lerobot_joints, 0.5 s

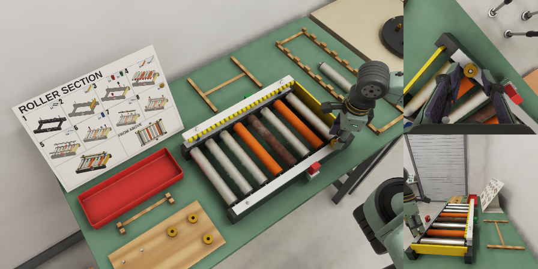R joints 105 110 -63 137 123 -92 172, 476 -133 964, 0 1 -100, -71 70 1, 38. Torso joints 618. Base. Camera 236 486 1815, 46 -29 -84, -55 -84 -2
{"j1.pos": 104.6, "j2.pos": 110.0, "j3.pos": -63.3, "j4.pos": 136.5, "j5.pos": 123.3, "j6.pos": -92.2, "j7.pos": 172.2, "grip.pos": 31, "t1.pos": 618.4, "forward.pos": 0.0, "left.pos": 0.0, "turn_left.pos": 0.0}

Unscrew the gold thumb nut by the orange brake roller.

{"j1.pos": 104.6, "j2.pos": 109.9, "j3.pos": -65.3, "j4.pos": 137.8, "j5.pos": 121.6, "j6.pos": -90.4, "j7.pos": 172.5, "grip.pos": 31, "t1.pos": 619.9, "forward.pos": -0.1, "left.pos": -0.1, "turn_left.pos": 0.0}
